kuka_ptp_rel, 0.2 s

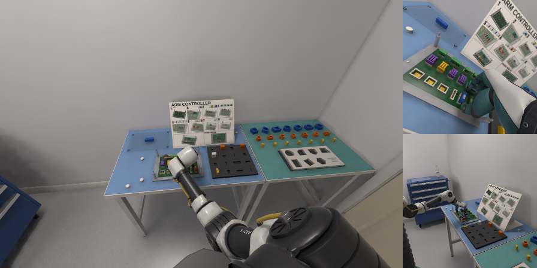R joints 20 4 76 -16 -63 34, 554 -310 63, 1 1 -100, 86 -52 0, 24, tips 15 20 124, 15 74 126, 6 44 74, -10 40 66, -21 39 60. Torso joints 390. Base. Head -36 40. Camera 68 -53 761, 61 -45 -65, -59 -81 1

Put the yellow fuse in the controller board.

PTP_REL {A1 0.50, A2 2.32, A3 1.20, A4 2.99, A5 -1.32, A6 -1.52}
